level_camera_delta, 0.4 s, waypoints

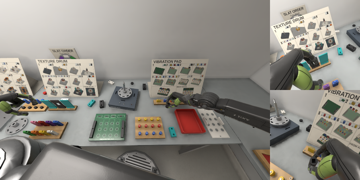R 223 509 325, -42 91 -5, -14 -1 99, 9, tips 16 29 124, 16 61 125, 7 45 63, -10 42 56, -22 42 51. L -536 404 234, 38 93 0, 1 0 -100, 44, tips 15 -17 124, 24 -76 125, 6 -76 125, -10 -40 66, -21 -39 60. Base. Camera 609, 0 75 66, 100 0 0

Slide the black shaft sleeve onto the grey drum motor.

R382420552500537500491t502525491i505475490m500500500r500500500l500500500 L500500500500500500501t500500500i500500500m500499501r500500500l500500500 B500500500
